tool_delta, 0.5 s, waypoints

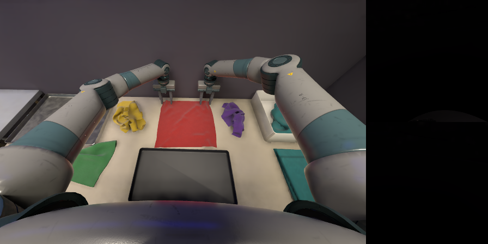R 153 667 620, 0 100 0, 100 0 -3, 52. L -112 667 625, 0 100 0, 100 0 -3, 52. Base. Camera 680, 0 83 56, 100 0 0

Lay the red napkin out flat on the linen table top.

R499493504500500500485 L500508501500500500484 B500500500
